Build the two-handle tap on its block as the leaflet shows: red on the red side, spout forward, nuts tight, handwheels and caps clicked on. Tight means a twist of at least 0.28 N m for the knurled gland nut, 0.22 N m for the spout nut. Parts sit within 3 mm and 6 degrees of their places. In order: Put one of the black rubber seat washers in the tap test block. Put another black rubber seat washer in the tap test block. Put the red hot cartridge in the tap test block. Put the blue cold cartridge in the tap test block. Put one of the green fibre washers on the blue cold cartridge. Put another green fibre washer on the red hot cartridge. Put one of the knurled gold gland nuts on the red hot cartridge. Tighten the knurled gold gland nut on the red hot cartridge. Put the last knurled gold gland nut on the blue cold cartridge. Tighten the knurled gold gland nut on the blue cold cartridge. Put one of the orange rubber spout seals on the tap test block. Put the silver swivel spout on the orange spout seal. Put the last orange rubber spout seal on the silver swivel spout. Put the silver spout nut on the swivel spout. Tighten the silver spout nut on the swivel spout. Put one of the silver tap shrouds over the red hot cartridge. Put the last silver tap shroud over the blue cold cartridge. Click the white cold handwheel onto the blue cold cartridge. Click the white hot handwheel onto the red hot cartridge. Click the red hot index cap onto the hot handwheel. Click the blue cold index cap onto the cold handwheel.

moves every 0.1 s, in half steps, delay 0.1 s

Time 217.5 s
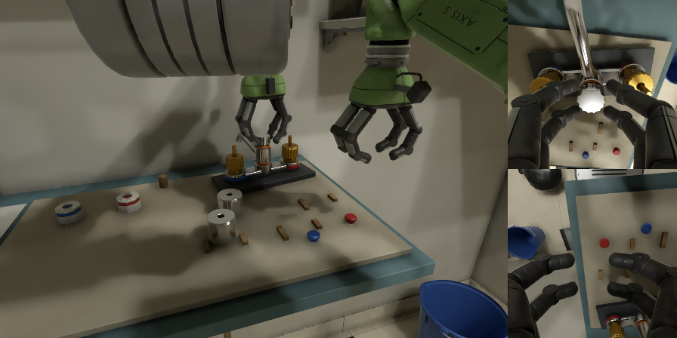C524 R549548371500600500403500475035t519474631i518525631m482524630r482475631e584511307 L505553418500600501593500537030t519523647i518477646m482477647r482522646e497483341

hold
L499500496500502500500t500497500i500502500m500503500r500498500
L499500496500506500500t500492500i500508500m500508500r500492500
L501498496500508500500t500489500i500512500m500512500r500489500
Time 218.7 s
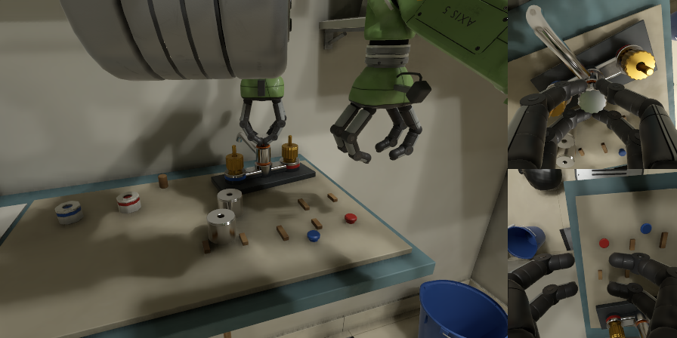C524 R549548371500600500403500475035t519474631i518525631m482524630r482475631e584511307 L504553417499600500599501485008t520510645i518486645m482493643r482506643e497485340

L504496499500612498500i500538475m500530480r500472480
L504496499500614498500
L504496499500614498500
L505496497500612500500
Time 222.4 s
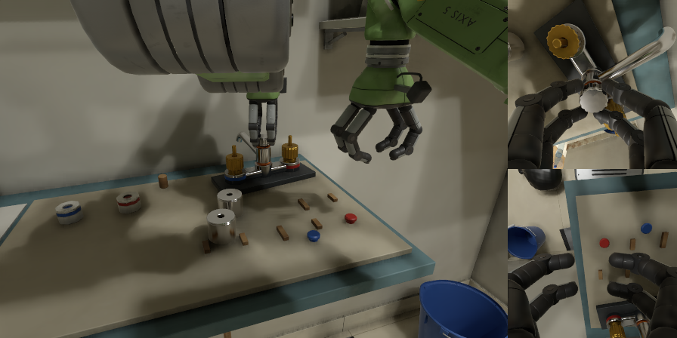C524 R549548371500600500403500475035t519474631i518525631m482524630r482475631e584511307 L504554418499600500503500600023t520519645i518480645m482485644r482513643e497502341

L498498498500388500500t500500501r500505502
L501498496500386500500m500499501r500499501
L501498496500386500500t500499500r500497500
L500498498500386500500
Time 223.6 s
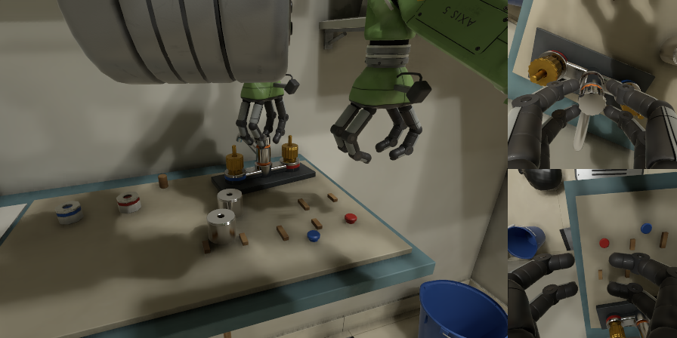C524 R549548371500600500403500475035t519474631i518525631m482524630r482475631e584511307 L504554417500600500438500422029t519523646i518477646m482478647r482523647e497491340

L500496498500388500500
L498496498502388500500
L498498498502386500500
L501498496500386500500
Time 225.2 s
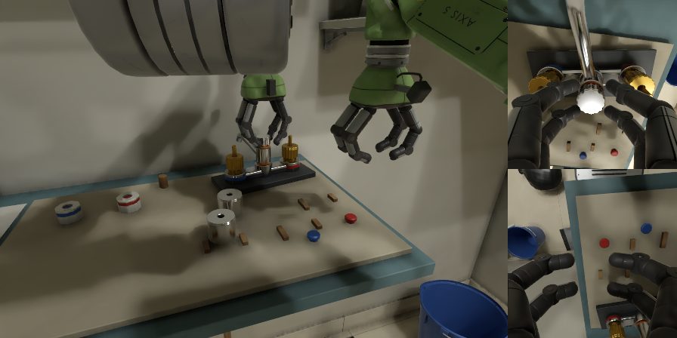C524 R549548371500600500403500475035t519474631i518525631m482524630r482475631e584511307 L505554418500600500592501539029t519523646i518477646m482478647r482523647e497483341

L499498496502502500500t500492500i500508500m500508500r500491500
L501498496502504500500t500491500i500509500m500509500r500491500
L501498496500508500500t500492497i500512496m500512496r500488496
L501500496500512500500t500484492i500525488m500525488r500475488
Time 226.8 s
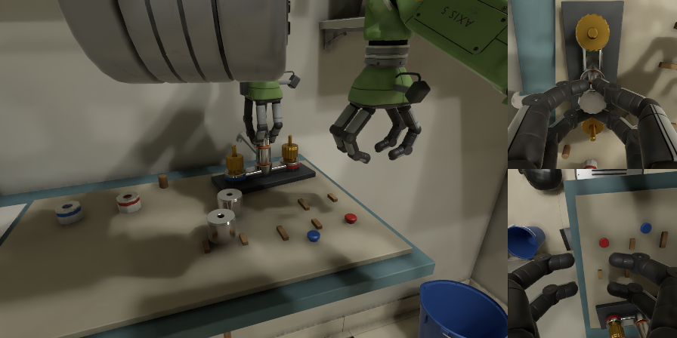C524 R549548371500600500403500475035t519474631i518525631m482524630r482475631e584511307 L503554417499600500530500405002t521506643i518488645m482494643r482506643e497489340

L507496495499612496500t497483490i500534479m500528481r500472482
L505496495498612498500i500533480m500527482r500473483
L505498495498614498500t497484491i500532481m500526483r500474484
L505498493498614498500t497485491i500531482m500525484r500475485
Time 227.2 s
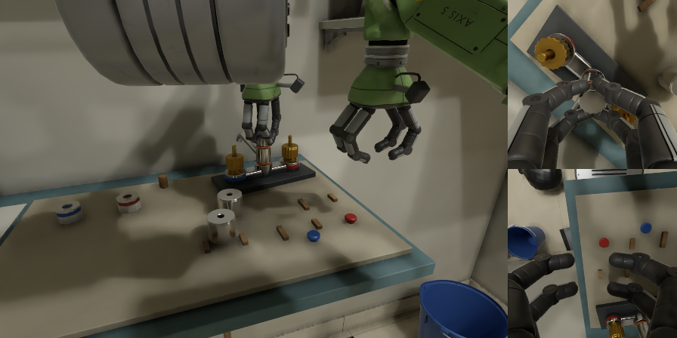C524 R549548372500600500403500475035t519474631i518525631m482524630r482475631e584511307 L503554418499600501450500413002t522507643i518489645m482494643r482506643e497493340

L505498493498612498500t497485492i500530483m500524485
L503498492496612499500r500476486
L503498492496612499500t497485492i500529484m500523486
L502498490498612500500t497486492r500477486
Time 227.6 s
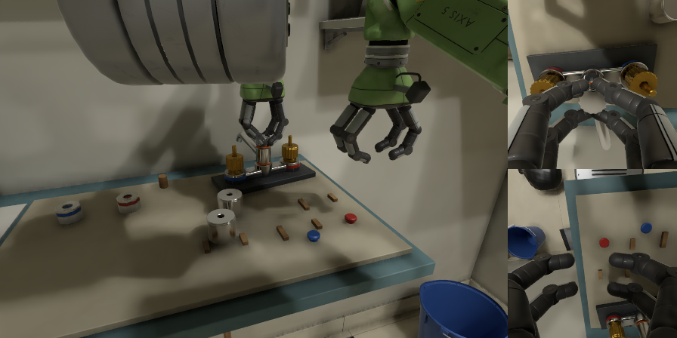C524 R549548371500600500403500476035t519474631i518525631m482524630r482475631e584511307 L503554418500600500402500478002t522507644i518489645m482494643r482507643e497496340

L500498490498612500500
L500498490498612502500i500527485m500522487r500478487
L498498491498612502500m500521487
L498498491498612502500t497486493r500478488
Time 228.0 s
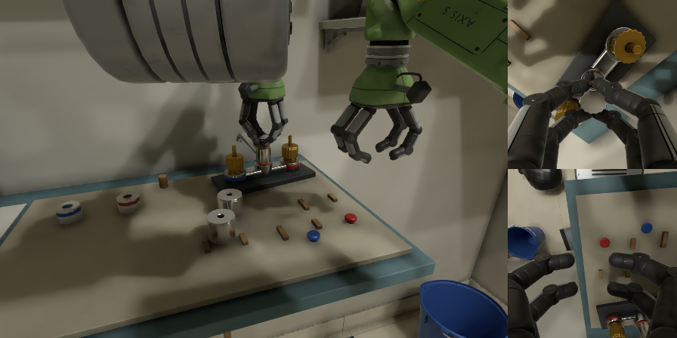C524 R549548372500600500403500476035t519474631i518525631m482524630r482475631e584511307 L504554418500600500417500556002t522507644i518489645m482495643r482507643e497499340

L498498491500612502500
L497498493500612502500m500521488
L495498493500614502500
L497498493500610502500t497487493i500526486m500520488r500479488
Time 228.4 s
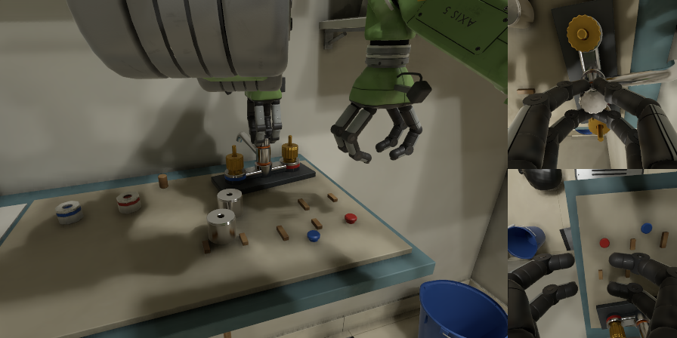C524 R549548371500600500403500475035t519474631i518525631m482524630r482475631e584511307 L504554418500600500485500599003t522507644i518489645m482495643r482507643e497502340

L497498495500594502500i500525487m500519489r500479489
L496498497502572502500t497488493i500524487m500518489r500480489
L496498497502540502500t497488494i500524488r500481490
L498498498502514502500t497489494i500523488m500518490
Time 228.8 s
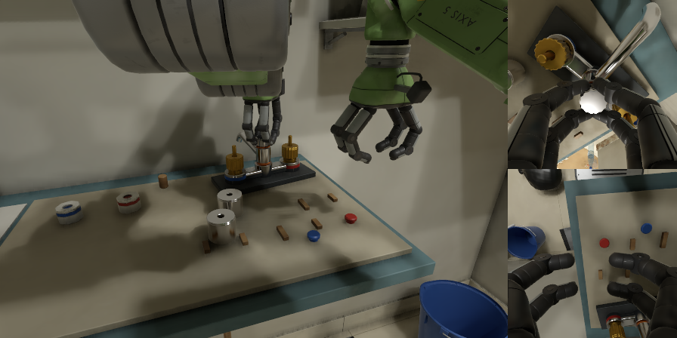C524 R549548371500600500403500475035t519474631i518525631m482524630r482475631e584511307 L504554417500600500546500589003t522508644i518489645m482495643r482507644e497503341

hold
Lt497491495i500520490m500514492r500484492
Lt498494497i500516493m500510495r500488495
L498498498502498502500t498498499i500510496m500504498r500495498
L498500498502494502500t498507501i500498499m500492501r500506501
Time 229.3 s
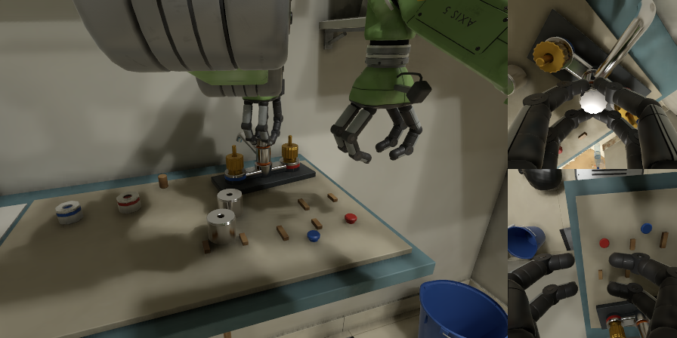C524 R549548371500600500403500475035t519474631i518525631m482524630r482475631e584511307 L504554417500600500548501588004t522508644i518489645m482495644r482508644e497503341

L498500498500488500500t498513502i500490501m500483503r500514503
L498500498500482500500t498514502i500488501m500482503r500516503
L500500500502464500500t497512502i500489502m500486502r500515503
L500500498502440500500t498505501i500495501m500495501r500506501
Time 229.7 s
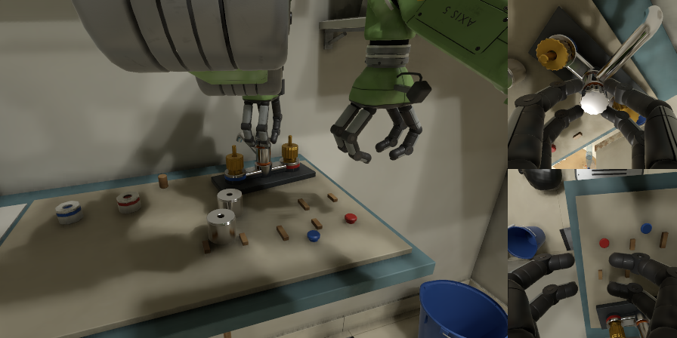C524 R549548371500600500403500475035t519474631i518525631m482524630r482475631e584511307 L504554417500600499537501593026t520522646i518479646m482479646r482521646e497503341

L500498498500416500500t499500500i500499500r500501500
L499498496500398500500m500501500
L498496498500388500500
L500498498500386500500r500499500
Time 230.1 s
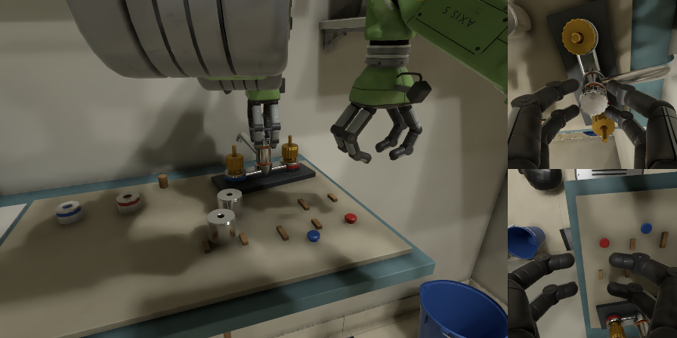C524 R549548371500600500403500475035t519474631i518525631m482524630r482475631e584511307 L504554418500600500473500596031t518524646i518477646m482477647r482524647e497501341

L500498498500386500500
L500498498500388500500
L500498498500388500500
L500498498500386500500
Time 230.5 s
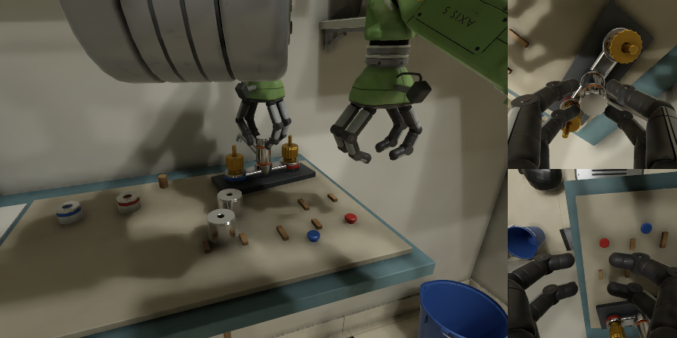C524 R549548371500600500403500475035t519474631i518525631m482524630r482475631e584511307 L503554417500600499411500545031t518523646i518477646m482477647r482523647e497498340

L500498498500386500500e499488504
L498496498500388500500
L499498496500388500500
L499498496500386500500
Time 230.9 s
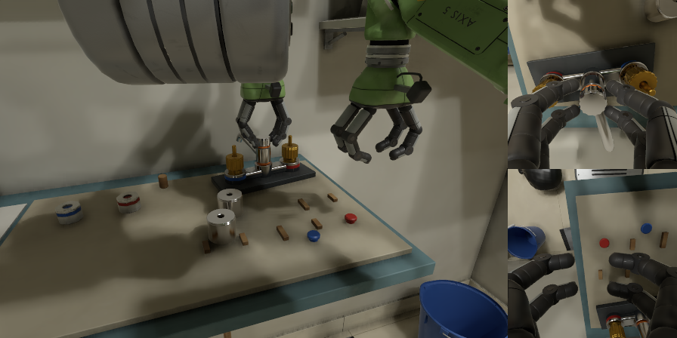C524 R549548371500600500403500475035t519474631i518525631m482524630r482475631e584511307 L504554417500600499407500464031t518523646i518477646m482477647r482523647e497495340

L499498496500386500500
L500498498500386500500
L500498498500386500500
L500498500500388500500
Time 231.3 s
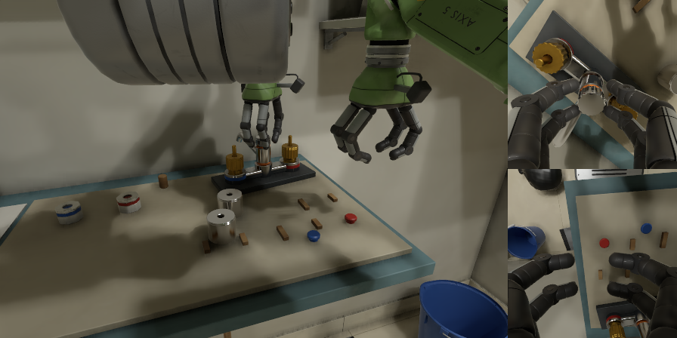C524 R549548371500600500403500475035t519474631i518525631m482524630r482475631e584511307 L504554417500600500465500406031t518523646i518477646m482477647r482523647e497490340

L498498500502388500500
L498496500502386500500
L500498498500386500500
L500496498500388500500
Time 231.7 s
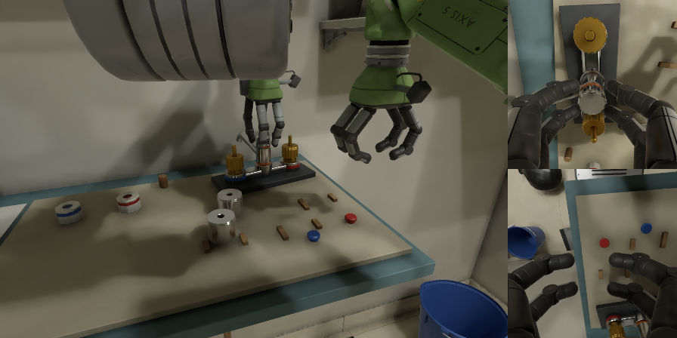C524 R549548371500600500403500475035t519474631i518525631m482524630r482475631e584511307 L504554417500600500546500411031t518523646i518477646m482477647r482523647e497486341

L501498496500388500500
L501498496502386500500
L501500496500386500500
L501498496500390500500
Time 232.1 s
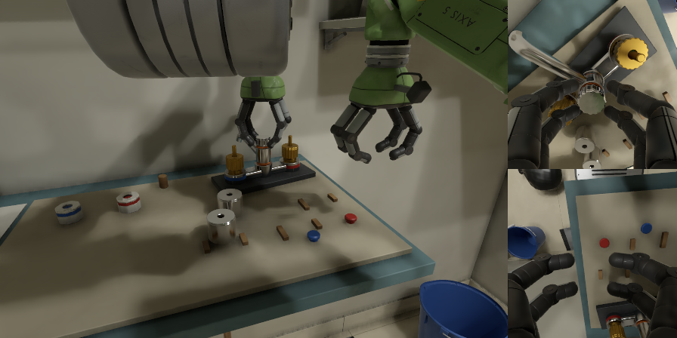C524 R549548371500600500403500475035t519474631i518525631m482524630r482475631e584511307 L504554417500600501597500475031t518523646i518477646m482477647r482523647e497483341

L499498496500406500500
L498496498500426500500
L500498498500458500500
L500498498
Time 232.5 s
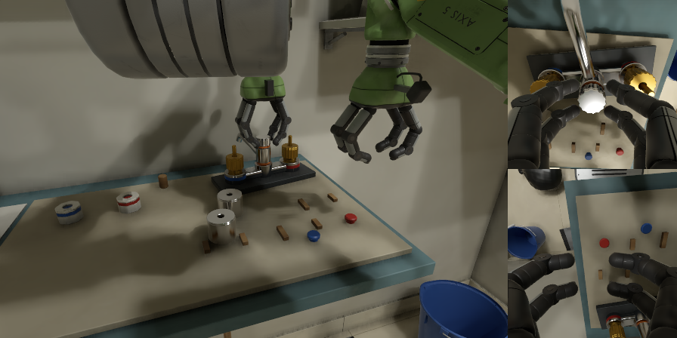C524 R549548371500600500403500475035t519474631i518525631m482524630r482475631e584511307 L504554418500600500593500537031t518523646i518477646m482477647r482523647e497483341

hold
hold
L499498496500502500500t500495500i500505500m500506500r500494500
L499498496500506500500t500489500i500511500m500511500r500488500
L501500496502508500500t500489500i500511500m500511500r500489500
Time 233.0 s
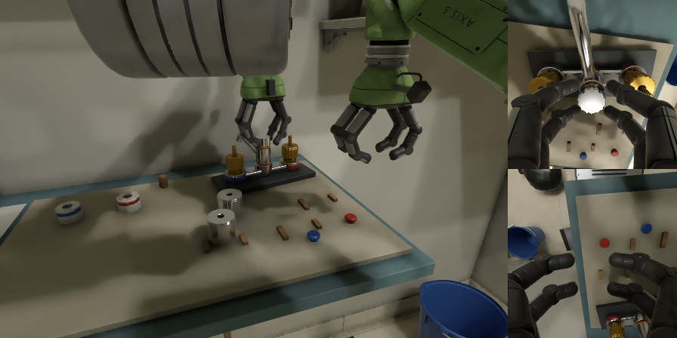C524 R549548371500600500403500475035t519474631i518525631m482524630r482475631e584511307 L504554417500600500592500539028t518522646i518478646m482478647r482522647e497483341

L500500498502512500500t500493498i500511497m500511496r500489496
L499500496500518500500t500486493i500521489m500520489r500480489
L499500496500526500500t500482490i500527485m500525485r500476485
L500498498500544500500m500522488r500479488
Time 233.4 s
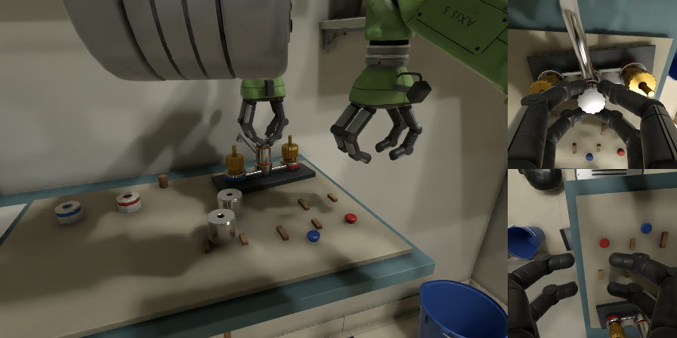C524 R549548371500600500403500475035t519474631i518525631m482524630r482475631e584511307 L504554417500600501595500530011t519514646i518487646m482490644r482508644e497484340

L500496498500564500500t499483491i500526486m500522488
L500496498500586500500
L500496500500602500500
L500496500500610498500t499481490i500530482m500525485r500476485
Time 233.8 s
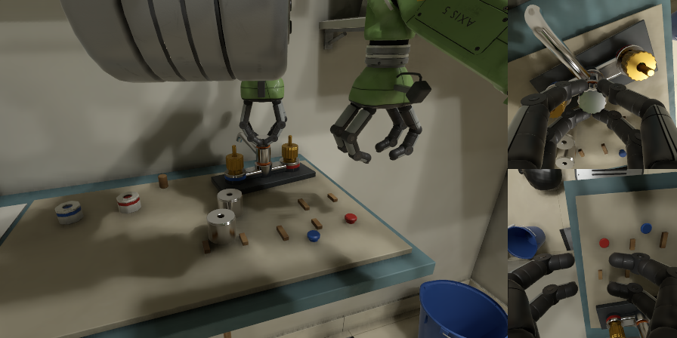C524 R549548371500600500403500475035t519474631i518525631m482524630r482475631e584511307 L504554417499600500599501485010t520513645i518487645m482491644r482507643e497486340

L500496500500614498500t499478488i500534479m500529482r500472483
L502498498500614498500t498476486i500537475m500532478r500469479
L502498498500612500500
L503498496500612498500i500536476
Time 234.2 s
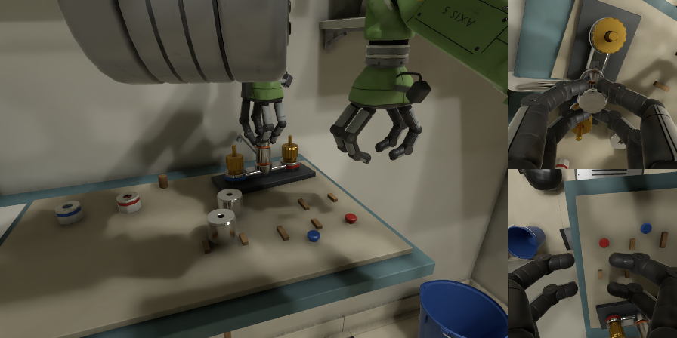C524 R549548371500600500403500475035t519474631i518525631m482524630r482475631e584511307 L504554417500600500556500417009t520512645i518487645m482492644r482507643e497489340

L503498496500614498500t498476486
L503498496500614498500
L505498495498614500500
L503498494498612500500
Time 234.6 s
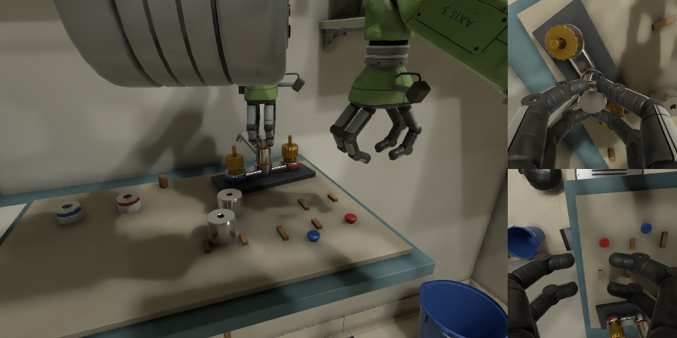C524 R549548371500600500403500475035t519474631i518525631m482524630r482475631e584511307 L503554417500600501477501403008t520511644i518487645m482492644r482507643e497493340

L503498494498612498500
L503498492498614500500
L501498492498614500500
L501498492498614500500
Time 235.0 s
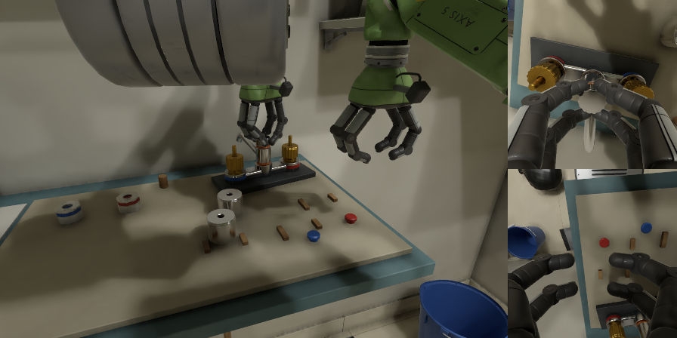C524 R549548372500600500403500475035t519474631i518525631m482524630r482475631e584511307 L503554418500600501412501452004t521507643i518488645m482492644r482507643e497496340

L501498492498612502500
L501498492498612502500
L499498494498614502500
L497498493498614502500
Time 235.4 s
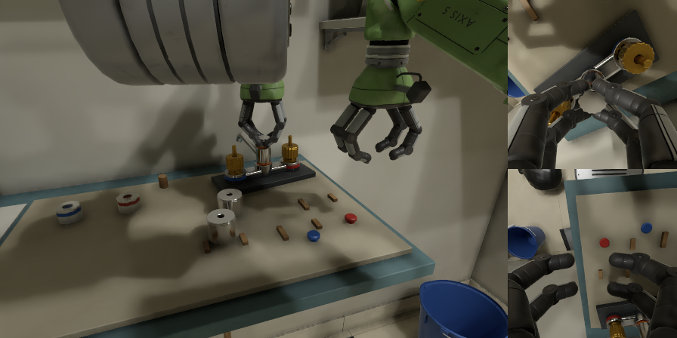C524 R549548371500600500403500475035t519474631i518525631m482524630r482475631e584511307 L504554418501600501405500532003t521507643i518488645m482492644r482508643e497499340

L497496493497610504500
L497498493497594504500
L495498495500572502500
L495498495500540502500
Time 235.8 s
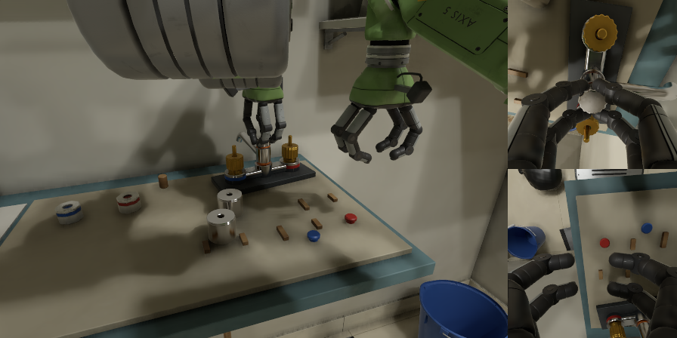C524 R549548371500600500403500475035t519474631i518525631m482524630r482475631e584511307 L504554418501600500455501589003t521507643i518488645m482492644r482508643e497501341

L495498495499514504500
hold
hold
L495496495500516502500
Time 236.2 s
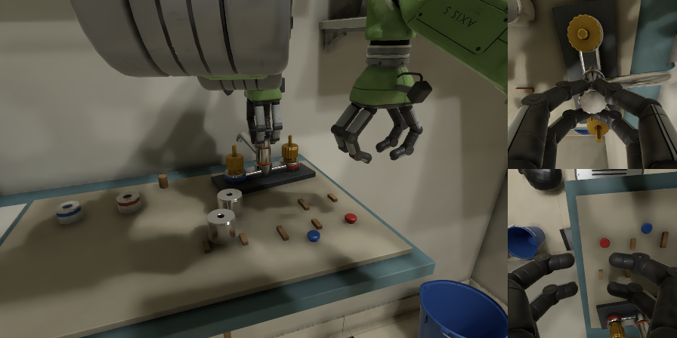C524 R549548371500600500403500475035t519474631i518525631m482524630r482475631e584511307 L504555418501600499473501596003t521507643i518488645m482492644r482508643e497501341

L495496495500536502500
L497496495501550504500
L497496493501558504500
L497496495502564502500
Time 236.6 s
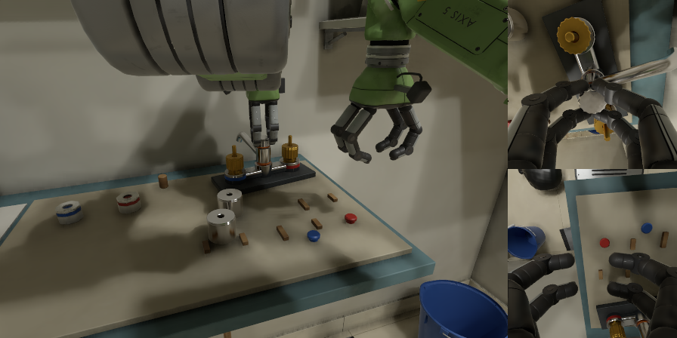C524 R549548371500600500403500475035t519474631i518525631m482524630r482475631e584511307 L504555418501600499495501600003t521507643i518488645m482492644r482508643e497502341

L496496497502564502500
L496496497502560502500
L496496497502552502500
L498496498502532502500
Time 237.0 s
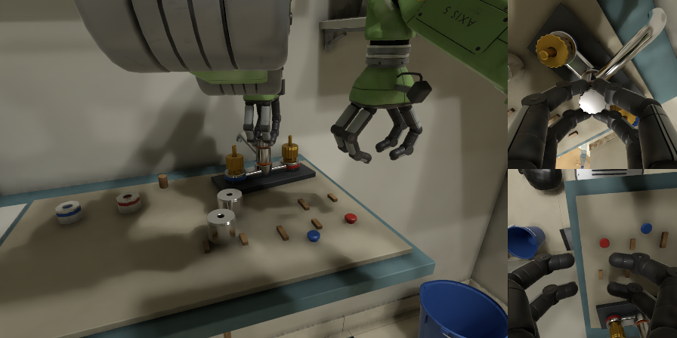C524 R549548371500600500403500475035t519474631i518525631m482524630r482475631e584511307 L504555418501600499540501592003t521507643i518488645m482492644r482508643e497503341

hold
Lt497484490i500533479m500529481r500471481
Lt497490494i500525486m500521488r500479488
Lt498490494
L498496498504498503500t498495497i500517491m500513493r500487493
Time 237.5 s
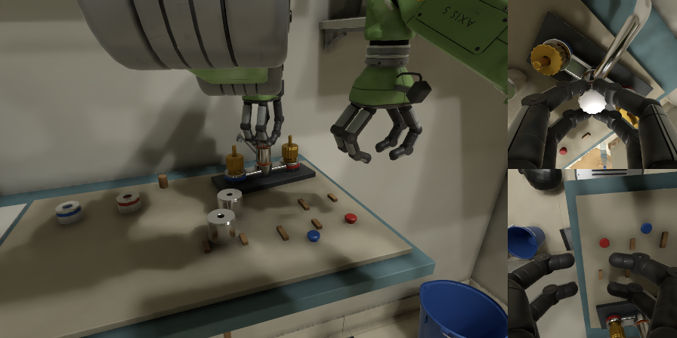C524 R549548371500600500403500475035t519474631i518525631m482524630r482475631e584511307 L504555418500600499553501585004t521508643i518488645m482492644r482508643e497503342

L496496497504494503500t498506501i500502498m500498500r500502500
L498496498502490500500t498513503i500491501m500486503r500514503
L498496498502482500500t498514504i500488502m500484504r500515504
L500498498500462502500t498513503i500488502m500484503r500515503
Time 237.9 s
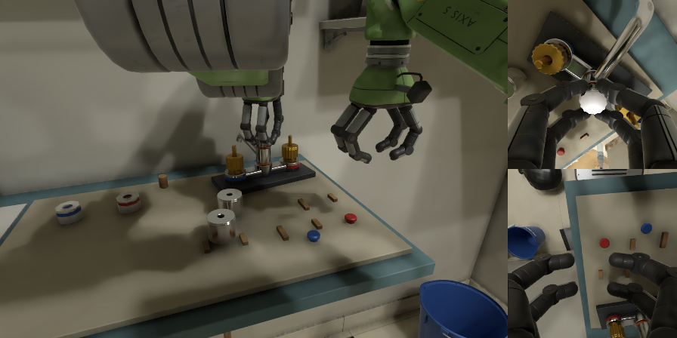C524 R549548371500600500403500475035t519474631i518525631m482524630r482475631e584511307 L504554418500600500549500587011t520514644i518486645m482489644r482512644e497503341

L501502496500440502500t499505501i500494501m500493501r500506501
L502500498500416500500t499500500i500499500m500499500r500501500
L503500496500396500500
L499498496500388500500t500498500i500501500r500498500
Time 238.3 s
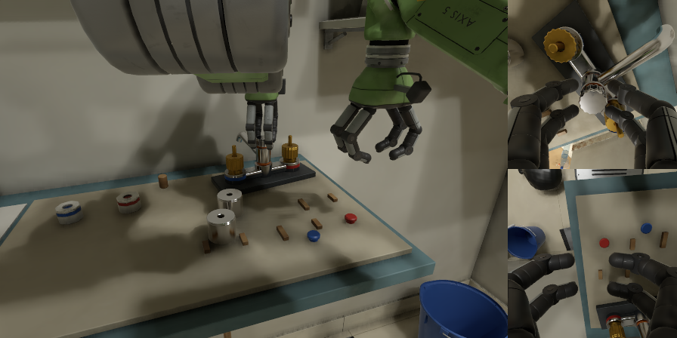C524 R549548371500600500403500475035t519474631i518525631m482524630r482475631e584511307 L504554418499600499509501600033t518525647i518476647m482475647r482525647e497502341

L498498498500386500500
L498498498500384500500
L500498498500384500500e500492500
L499498496500386500500
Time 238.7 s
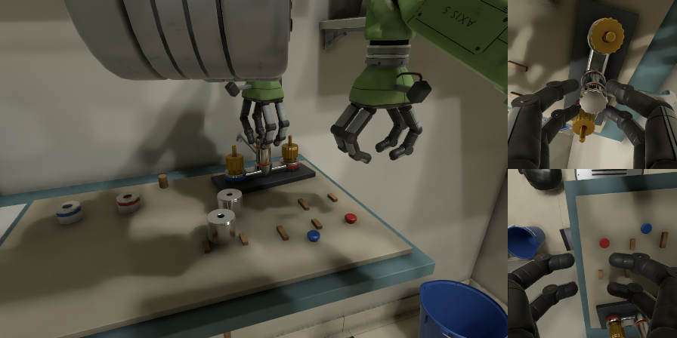C524 R549548371500600500403500475035t519474631i518525631m482524630r482475631e584511307 L504554418500600499432501573030t518523647i518477647m482477647r482523647e497499341

L500498498500386500500
L500498498500386500500
L500498498500386500500
L498498498500386500500
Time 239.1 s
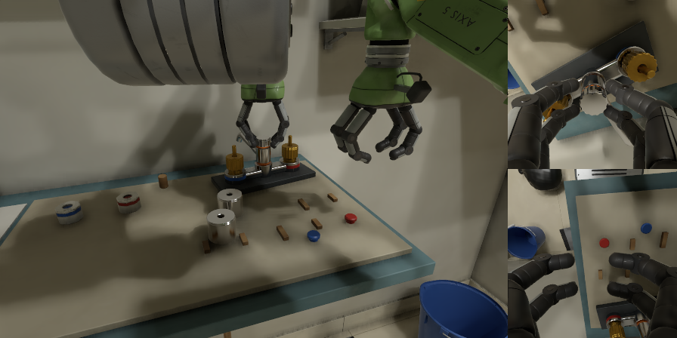C524 R549548371500600500403500475035t519474631i518525631m482524630r482475631e584511307 L504554417500600499400500497030t518523647i518477647m482477647r482523647e497496340

L498498498500386500500
L499498496500386500500
L501498496500386500500
L501498496500386500500
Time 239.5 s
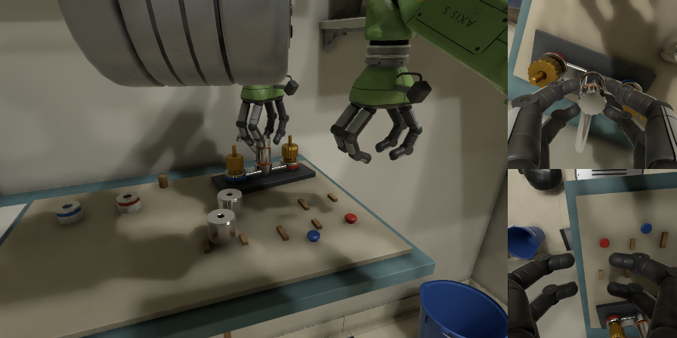C524 R549548371500600500403500475035t519474631i518525631m482524630r482475631e584511307 L504554417501600500436500424030t518523647i518477647m482477647r482523647e497492340

L498498498500386500500
L498498498500386500500
L498498498500386500500
L498496498502386500500
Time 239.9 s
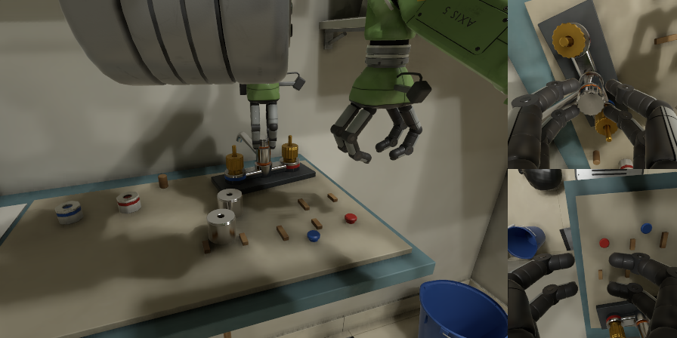C524 R549548371500600500403500475035t519474631i518525631m482524630r482475631e584511307 L504554417501600500514500401030t518523647i518477647m482477647r482523647e497487340

L500498498502386500500
L500498498500386500500
L500496498500388500500
L499498496500404500500
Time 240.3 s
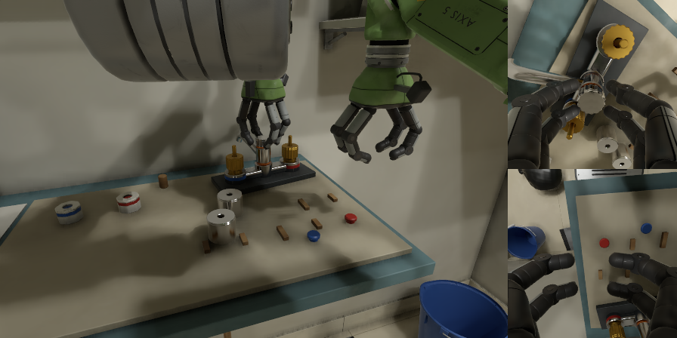C524 R549548371500600500403500475035t519474631i518525631m482524630r482475631e584511307 L504554417500600501583500445030t518523647i518477647m482477647r482523647e497483341

L501498496500426500500
L501498496500460500500
L500498498500486500500
Le498548498
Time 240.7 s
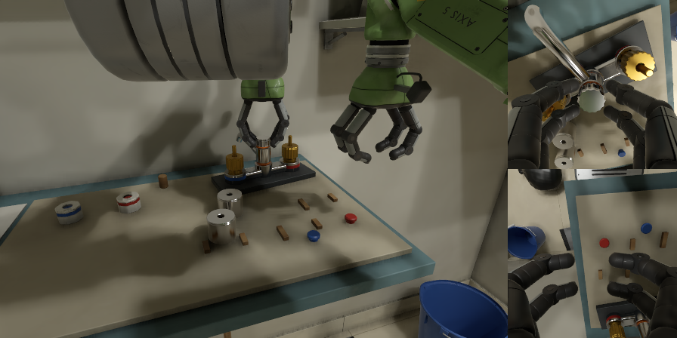C524 R549548371500600500403500475035t519474631i518525631m482524630r482475631e584511307 L504554417500600500600500496030t518523647i518477647m482477647r482523647e497483340

hold
Lt500496500i500503500m500504500r500496500
L498500498500504500500t500491500i500508500m500509500r500491500
L498500498500506500500t500489500i500512500m500512500r500489500
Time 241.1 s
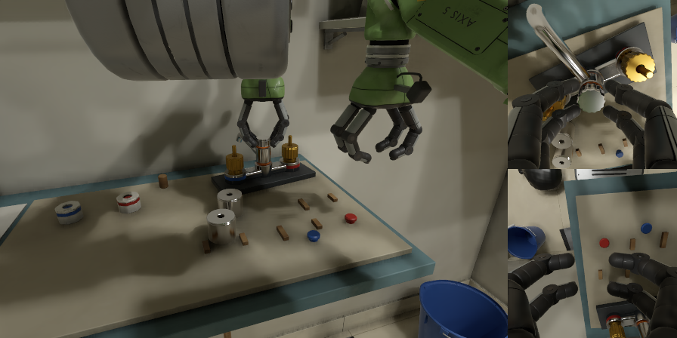C524 R549548371500600500403500475035t519474631i518525631m482524630r482475631e584511307 L504554417500600500600500497026t518520647i518478647m482479647r482521647e497483341

L498498498500508500500t500492497i500511497m500512496r500488496
L500496498502510500500t500482491i500525488m500526487r500474487
L501498496502516500500t500484492m500521489r500479489
L501496496500526500500t500484492i500523488m500520490r500479489
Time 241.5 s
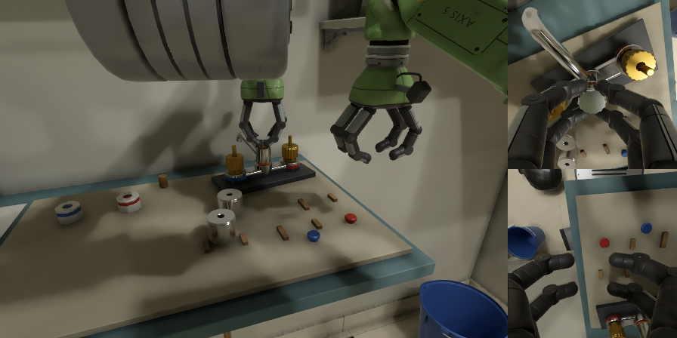C524 R549548371500600500403500475035t519474631i518525631m482524630r482475631e584511307 L504554417500600500600501490009t519511645i518487646m482490645r482510645e497484341

L500494498500544500500t499483491i500526486m500521489r500478488
L502496498500562500500t499481490i500530483m500523487r500477487
L502496498500572500500t498478488i500533480m500525485r500474484
L502496498500576498500t498477486i500536477m500528482r500471481
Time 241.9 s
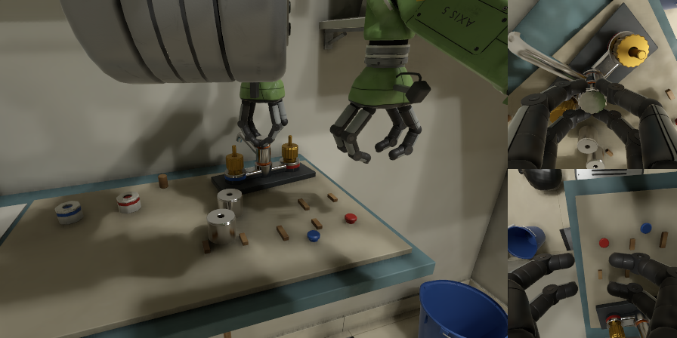C524 R549548371500600500403500475035t519474631i518525631m482524630r482475631e584511307 L504555417500600500590500456008t520510645i518487645m482492644r482508644e497485340

L502496498500578498500t498478487m500527483r500472482
L504496499502580500500t498479488i500534480r500472483
L505496497502576500500m500526484
L505496497500564498500
